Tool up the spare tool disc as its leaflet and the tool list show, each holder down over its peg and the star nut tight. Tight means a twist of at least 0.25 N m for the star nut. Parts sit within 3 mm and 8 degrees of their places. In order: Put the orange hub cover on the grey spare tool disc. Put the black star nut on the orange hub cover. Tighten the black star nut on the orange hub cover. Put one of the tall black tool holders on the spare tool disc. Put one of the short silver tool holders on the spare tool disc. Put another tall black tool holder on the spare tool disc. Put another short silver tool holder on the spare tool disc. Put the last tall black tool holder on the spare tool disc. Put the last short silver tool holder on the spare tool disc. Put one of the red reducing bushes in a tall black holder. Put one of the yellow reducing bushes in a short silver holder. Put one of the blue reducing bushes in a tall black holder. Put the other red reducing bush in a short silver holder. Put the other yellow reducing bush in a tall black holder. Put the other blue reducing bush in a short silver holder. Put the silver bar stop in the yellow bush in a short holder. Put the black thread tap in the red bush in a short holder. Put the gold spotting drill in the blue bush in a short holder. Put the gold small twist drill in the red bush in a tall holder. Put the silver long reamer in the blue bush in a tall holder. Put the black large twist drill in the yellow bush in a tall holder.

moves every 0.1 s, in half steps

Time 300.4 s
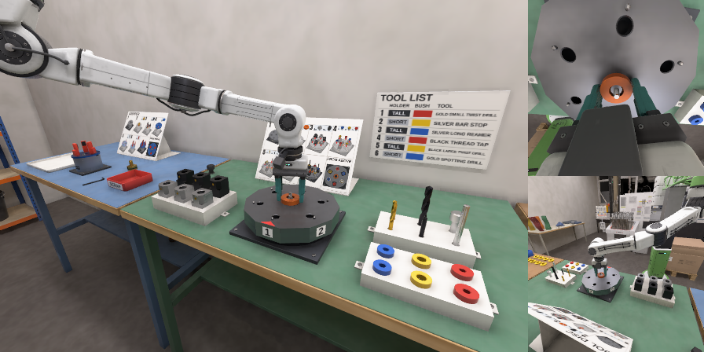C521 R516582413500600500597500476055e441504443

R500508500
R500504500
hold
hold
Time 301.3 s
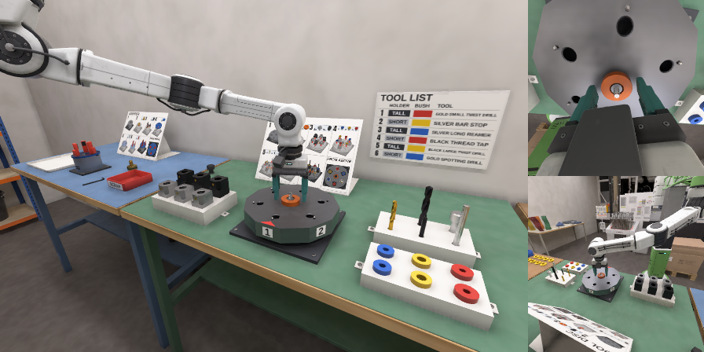C521 R516579413500600500597500476071e441504443

R480434529e486466553
R464442550500500500483e473466574
R450456572e454480586
R440470585e443494588
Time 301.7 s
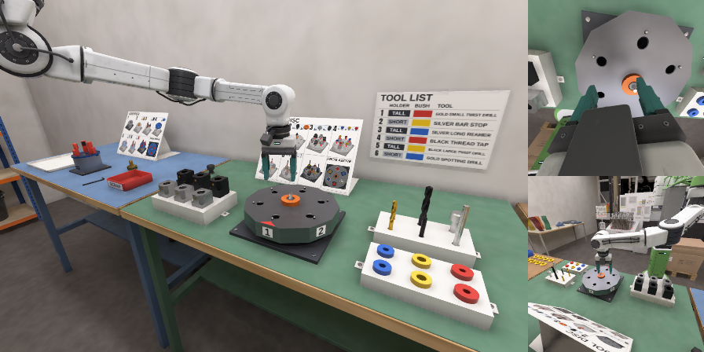C521 R508568425501600500597499476071e435498458

R437482590e433496586
R435490592e434496577
R435496592e430500570
R436500589e428500564
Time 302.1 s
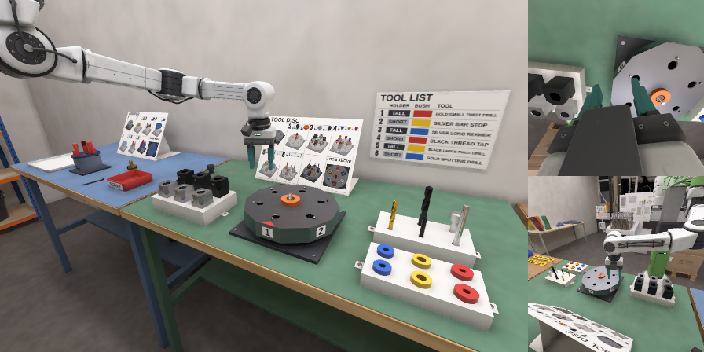C521 R494566445501600500597499476054e420497475

R436502589e428500557
R437504590500498503500e425500551
R437506590e426502545
R437508590e425502541
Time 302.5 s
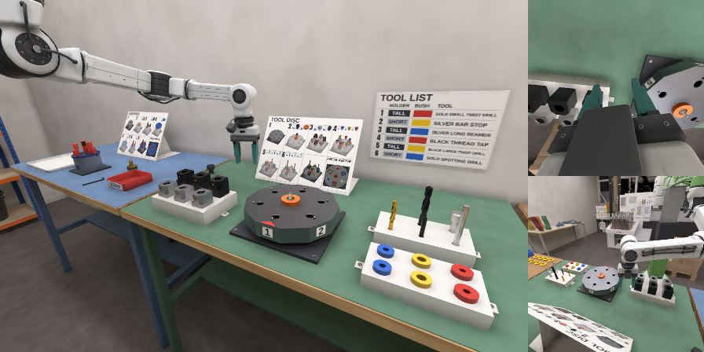C521 R480567465500600500597500476054e404498487

R437508590e424500536
R436510589e424502531
R437510588e428502525
R438512589e427502521
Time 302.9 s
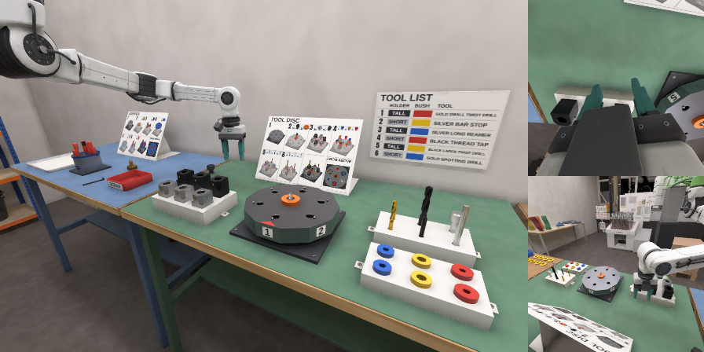C521 R466569484500600500597500476054e387498494

R437514590e431502517
R437514590e436502513
R438514589e441502510
R438516589e444502507
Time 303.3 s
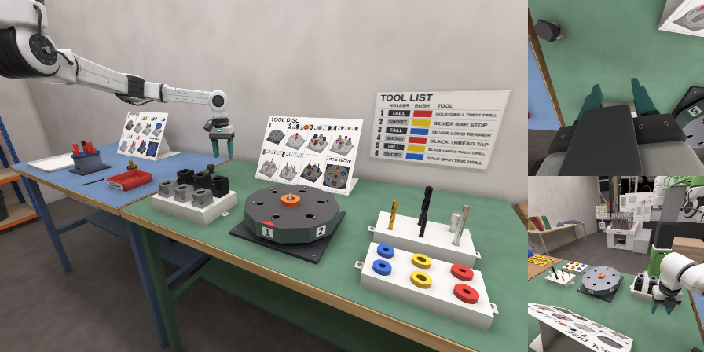C521 R453573504500600499597500476054e373499497

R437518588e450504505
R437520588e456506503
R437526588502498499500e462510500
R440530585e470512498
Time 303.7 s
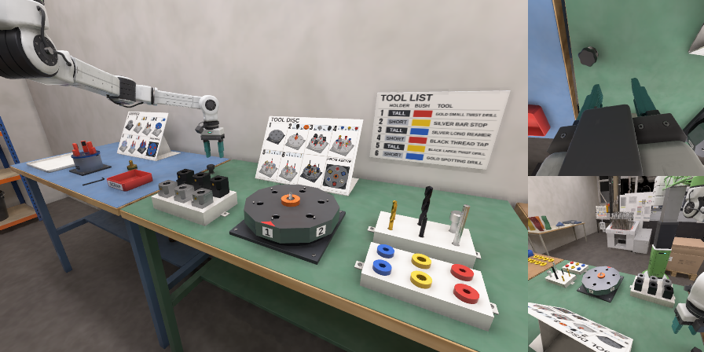C521 R439578523500600500597500477054e364500497

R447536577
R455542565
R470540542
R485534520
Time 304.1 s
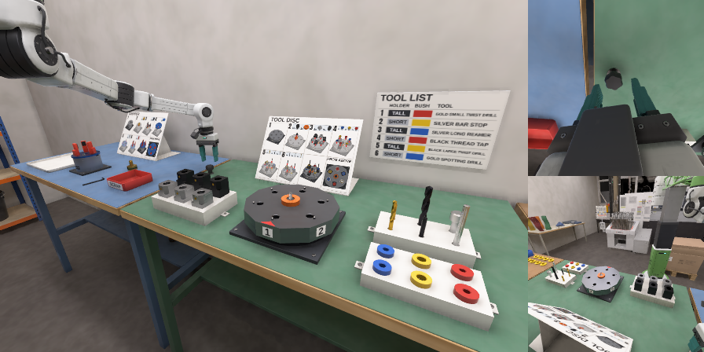C521 R431587535500600500597499477054e361504496

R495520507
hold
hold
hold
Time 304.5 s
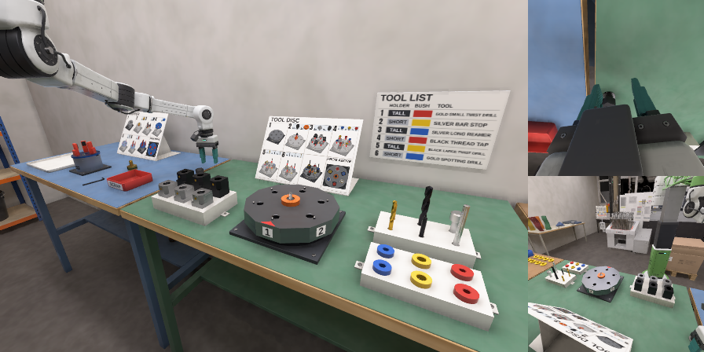C521 R430588536500600500597500477054e362506496

R498482494500502500500
R489466486500504500500
R473466470500508500500e454478507
R462480456500514500500
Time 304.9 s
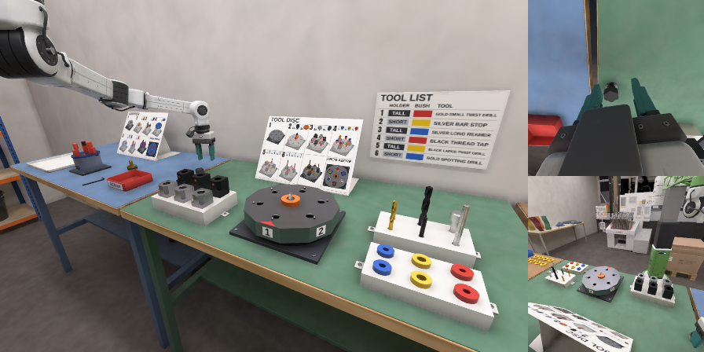C521 R426583531500600500596500473054e356503497

R462502454498514501500
R468518461498512501500
R481528477
R491528492
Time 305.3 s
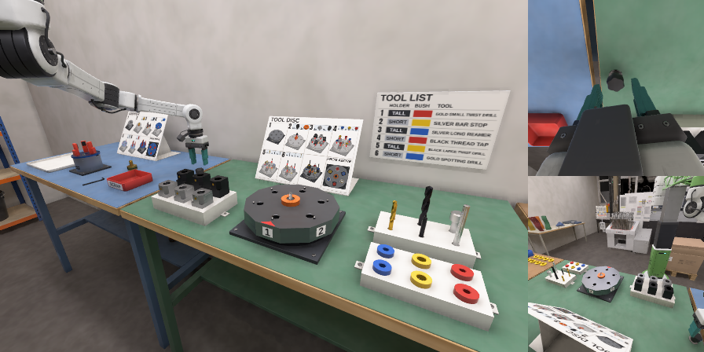C521 R421587524500600500594500466054e347504495

R497518497
hold
hold
hold
R496516495500502500500
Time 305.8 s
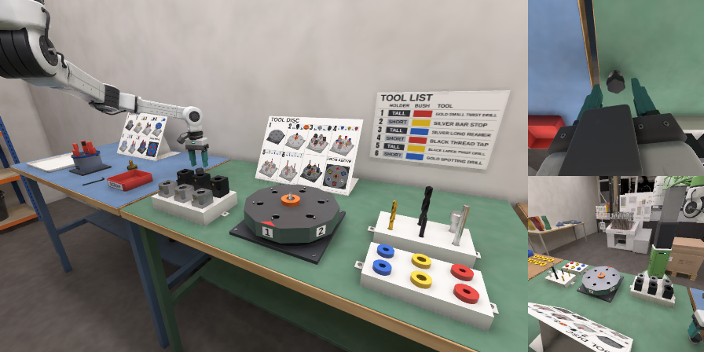C521 R421588524500600500594500466054e347506495

R494532492e499512496
R495538494500502500500
R499532498
R500518500
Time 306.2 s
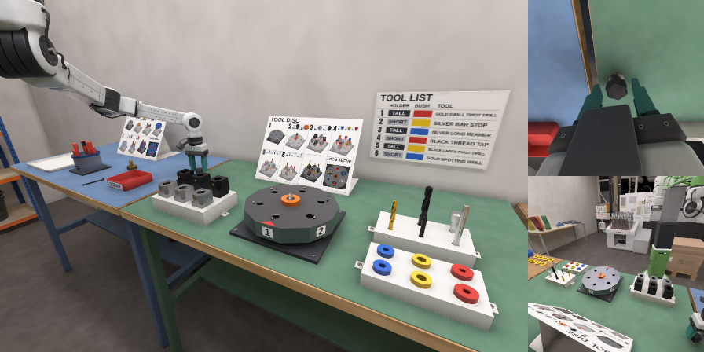C521 R420596523500600500594500465054e348509494

hold
hold
R500500497500500500460
R499500498500500500460
R500500500500500500460
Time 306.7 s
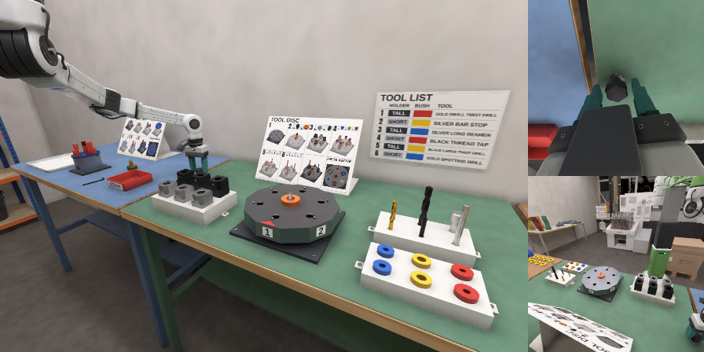C521 R420596523500600500593500465051e348510494

hold
R502498499500500500460
R500498500500500500463
hold
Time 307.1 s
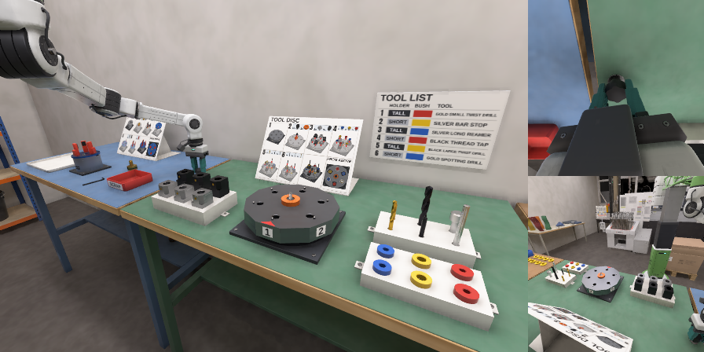C521 R420596523500600500593500464034e348510494

hold
R500496497
R505476493500498500500
R513454484500496500500
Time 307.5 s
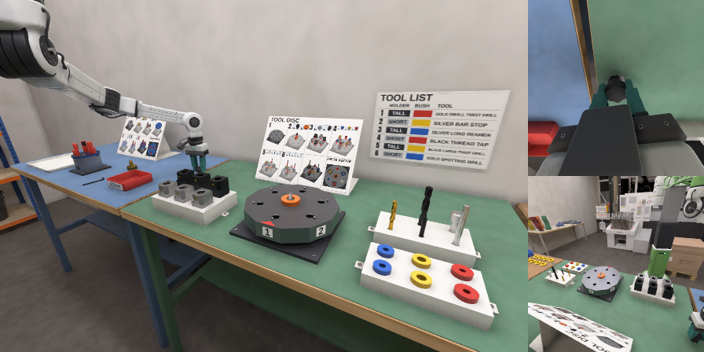C521 R421593522500600500594500465034e347509494

R532444463500490500500e506472511
R550446444500484500500e520472512
R561452429500480500500
R566458426500480500500
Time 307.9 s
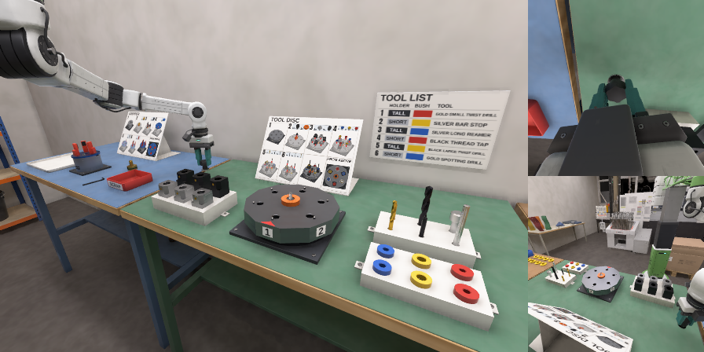C521 R432582510500600500597500477034e351504496

R568466421498480501500
R568468421498478501500e559494503
R568470421500478500500e561492502
R569472423500478500500e566496498
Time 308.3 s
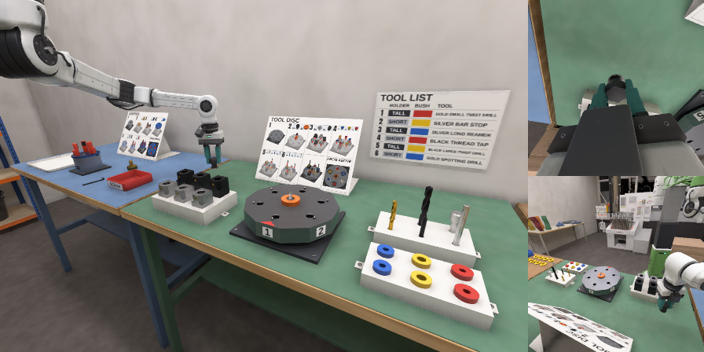C521 R446575493500600500600500493034e363502497

R569474420500478500500e570498494
R569476420499478498500e572498490
R569476420499478498500
R569478420500478500500
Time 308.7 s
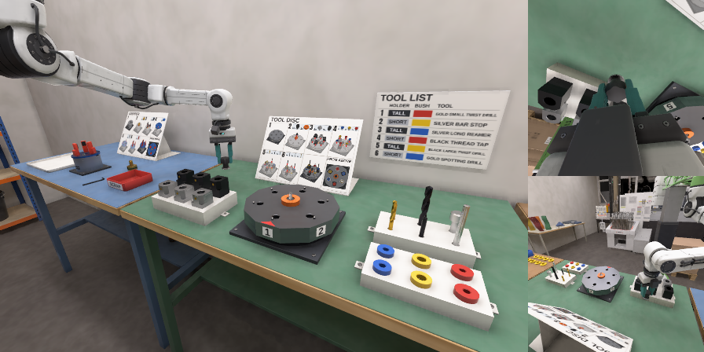C521 R461570475500600500599500510034e379502495

R569478420500478500500
R569480420500478500500e582494474
R570480422502478499500
R569480420502478499500
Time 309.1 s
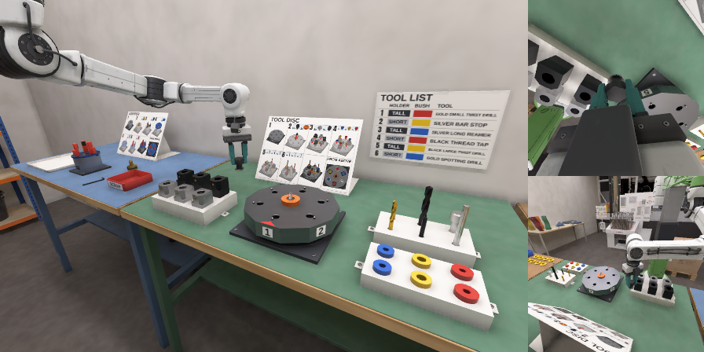C521 R477566458500600500596500527034e398502489

R569480420499478498500
R571482419499478498500e582492451
R571484419500478500500e582486446
R569484420502478499500e580488440
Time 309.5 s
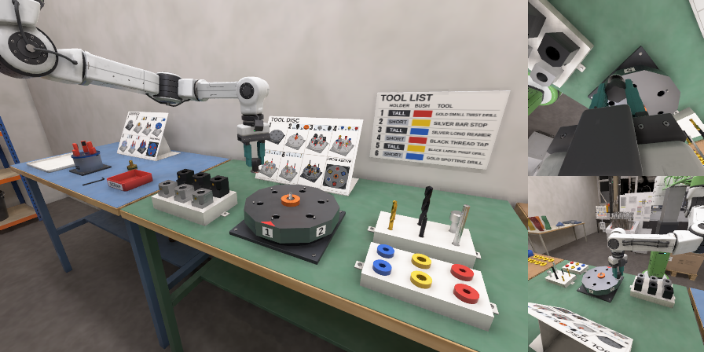C521 R492562441500600500590500543034e416500478

R569486420502478499500e573494435
R571490419499478498500e571494429
R571496419499478498500e570492422
R568500421502478499500e564492417
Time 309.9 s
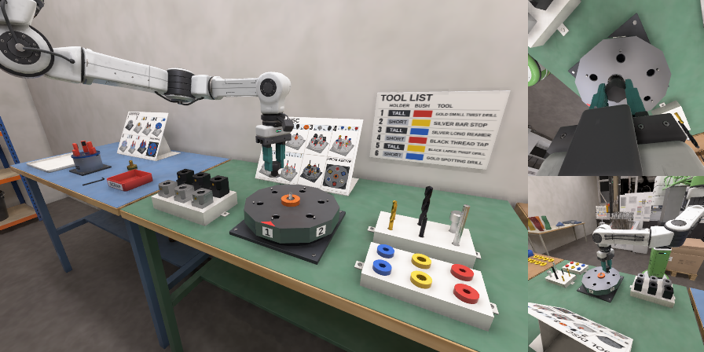C521 R507561423500600500582500558034e432498462

R561512429502480499500e557494418
R551524443499484498500
R532532466499490498500
R511532486
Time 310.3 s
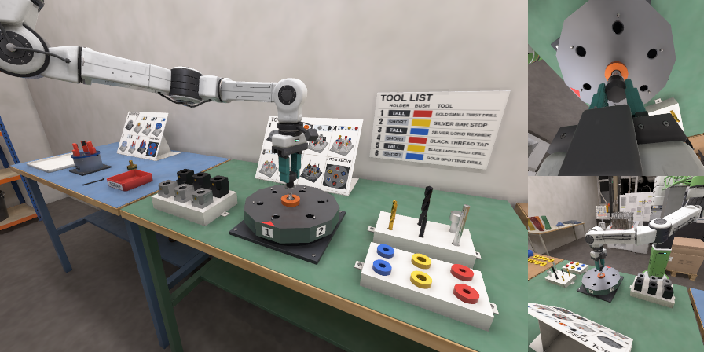C521 R516566413500600500575501566034e441499447

R502520499
hold
hold
R500500500
hold
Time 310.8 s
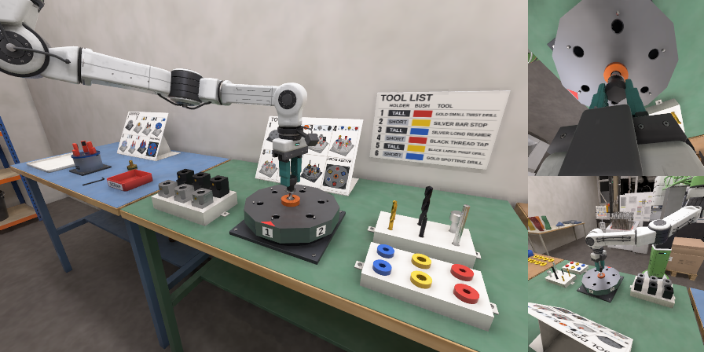C521 R517568413500600500576500566034e441500446

R500504500
R498508501
R499508498
R499508498
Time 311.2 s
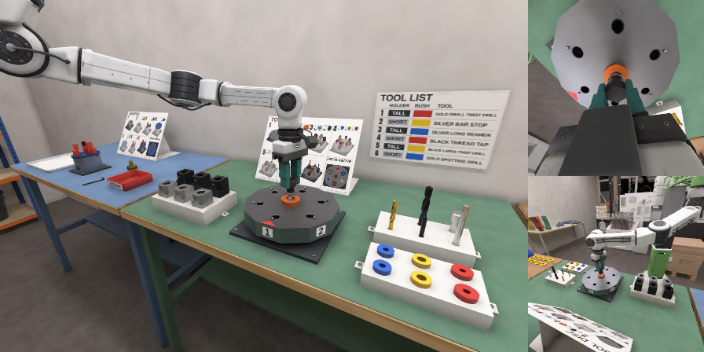C521 R516569413500600500576500565034e441501446

R500510500
R500510500
R500508500
R500508500
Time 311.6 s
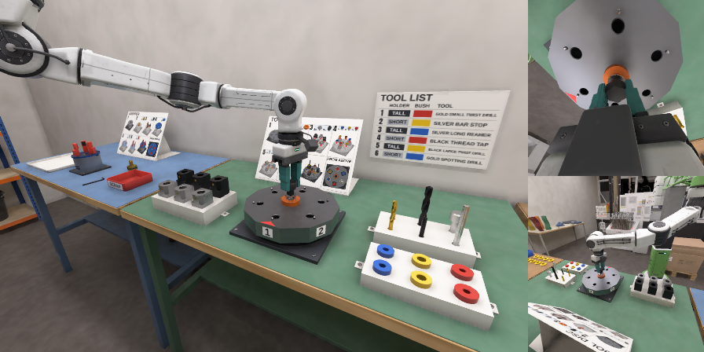C521 R516572413500600500576500566034e441502445

R500508500
R500508500
R500508500
R500512500
R500500500
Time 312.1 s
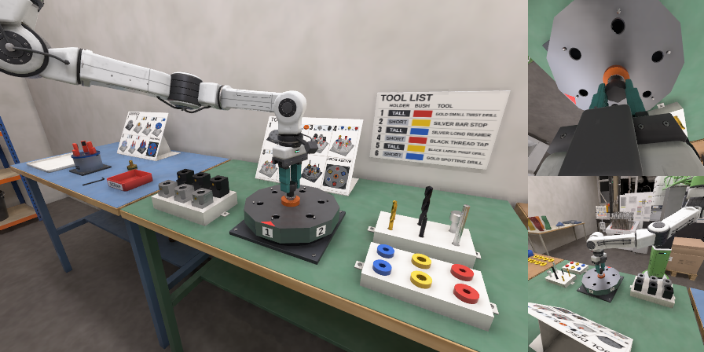C521 R516573413500600500576500566034e441503445

hold
hold
hold
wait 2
R500500500500522500500
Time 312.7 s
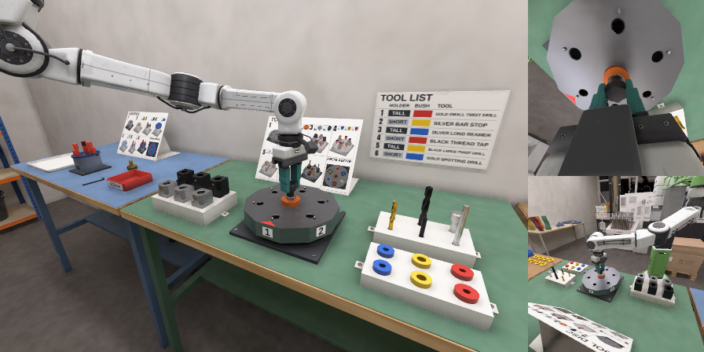C521 R516573413500600500576500566034e441503445

R500500500500550500500
R500500500500578500500
R500500500500600500500e501492502
R500500500500610500500
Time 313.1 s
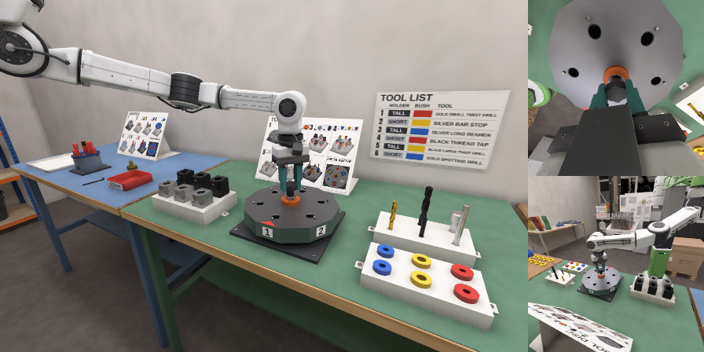C521 R516573413500600500599500517034e441502445

R500500500500610500500
R500500500500610500500
R500500500500612500500e500494500
R500500500500612500500
